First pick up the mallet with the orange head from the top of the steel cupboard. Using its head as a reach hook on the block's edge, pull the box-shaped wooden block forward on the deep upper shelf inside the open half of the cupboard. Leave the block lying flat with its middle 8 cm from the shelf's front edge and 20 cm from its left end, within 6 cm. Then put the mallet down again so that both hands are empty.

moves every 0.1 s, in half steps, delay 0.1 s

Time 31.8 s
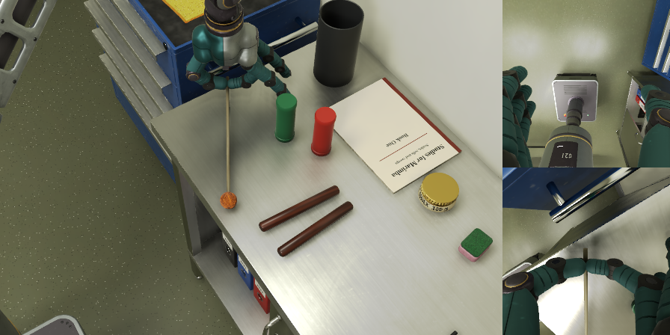C556 R481805519505600507600495501000t500485708i537644722m500511711r463645722e431630459 L278736502501600496583502556202t500620732i537383734m500383734r463383734e275608398

hold
R499492497503500499500i500497502m500487492r500497502
R497488497t500509495i500497502m500486492r500497502
R498484495504500500500
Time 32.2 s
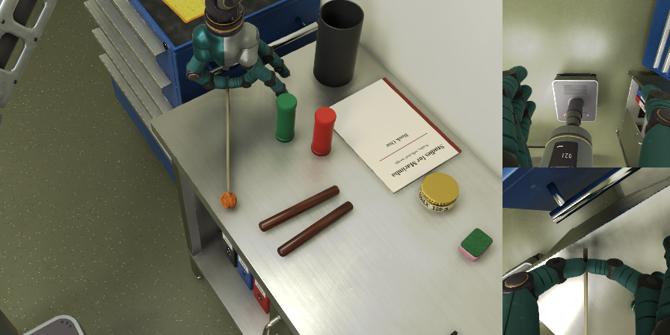C556 R480804520505600508600495501000t500485708i537642724m500511711r463640724e431630459 L278736502501600496583502556202t500620732i537383734m500383734r463383734e275608398

R498482495506500500500t500510494i500497501m500485491r500496502
R498480495506500500500i500497501m500484490r500496502
R500478496506500500500t500510494i500496502m500483490r500496502
R500478496506500500500t500511494i500495503r500496502
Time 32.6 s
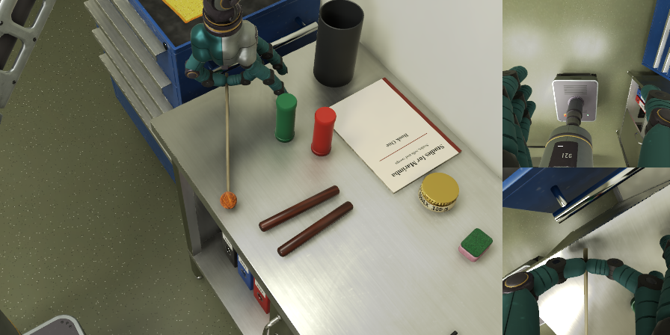C556 R480801519505599512600495501000t500485708i537638726m500511711r463636726e432626456 L278736502501600496583502556202t500620732i537383734m500383734r463383734e275608398

R500480496506500502500t500511493i500494503m500482489r500496502
R500478496504500501500i500494503r500496502
R502474494504500501500t500512493m500481488r500496502
R500468496t500512492i500496502m500480487r500496502
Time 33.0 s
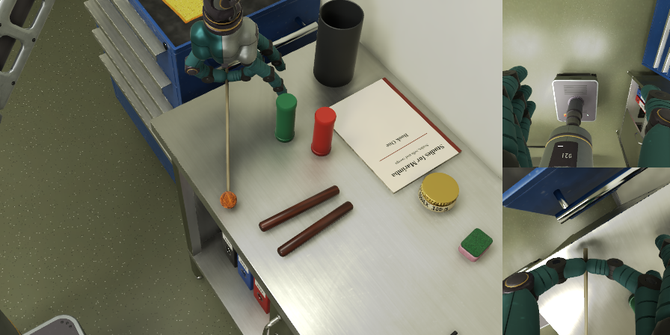C556 R480797519505599515600495501000t500485708i537631729m500511711r463632728e433623452 L278736502501600496583502556202t500620732i537383734m500383734r463383734e275608398

R501464496i500496502r500496502
R499464497500500500500
R497472497t500513492i500496501m500479487r500496502
R499482497
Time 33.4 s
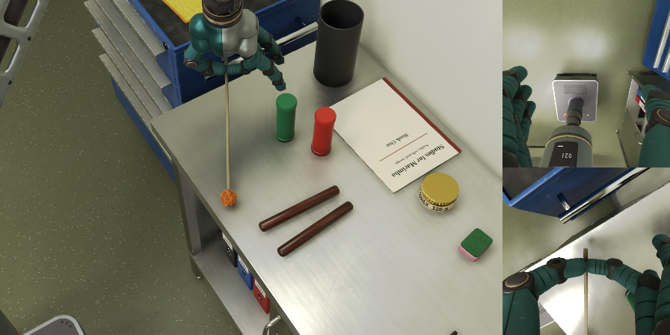C556 R480791519505599516600495501000t500486708i537627731m500510710r463628730e432618449 L278736502501600496583502556202t500620732i537383734m500383734r463383734e275608398

R499492497
hold
hold
R488478491501494496500
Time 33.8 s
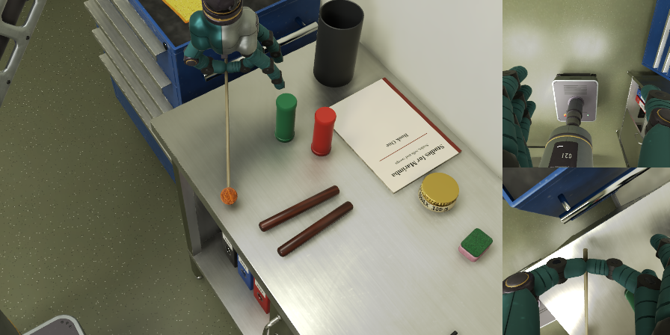C556 R480790519505599516600495501000t500486708i537625731m500510710r463625732e432617448 L278736502501600496583502556202t500620732i537383734m500383734r463383734e275608398

R476458484505486491500
R462442477508480484500
R451438473510476480500
R440450473510474480500
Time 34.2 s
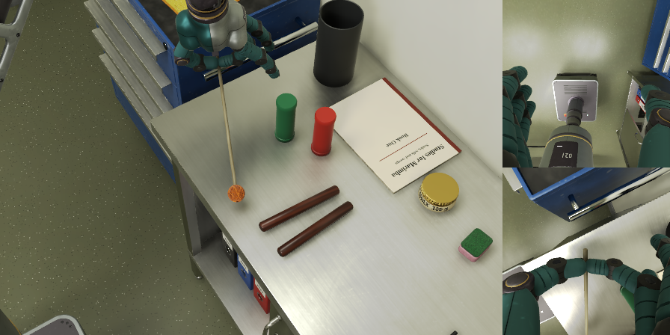C556 R474781516511597522598486512000t500486708i537625731m500510710r463625732e429609441 L278736502501600496583502556202t500620732i537383734m500383734r463383734e275608398

R438468472510474480500
R436482478510474480500
R432488481510476480500
R431494484506478483500
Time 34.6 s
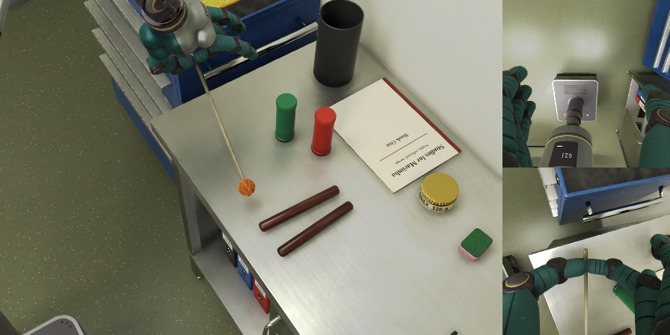C556 R461774512522591535590467529000t500486708i537625731m500510710r463625732e423598429 L278736502501600496583502556202t500620732i537383734m500383734r463383734e275608399

R432500487501482485500e465494512
R431506489499484485500e466500521
R420516484498484484500e464508533
R406528483494482483500e453514550
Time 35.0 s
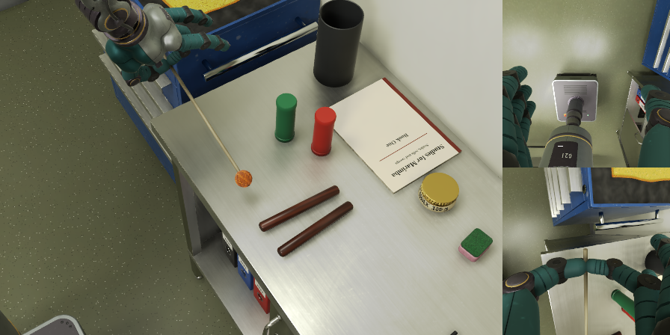C556 R446775510528587541580455540000t500486708i537625731m500510710r463625732e417595428 L278736502501600496583502556202t500620732i537383734m500383734r463383734e275608399

R404538482490484481500
R407544486487486482500
R410550483486490486500
R416554479487494489500
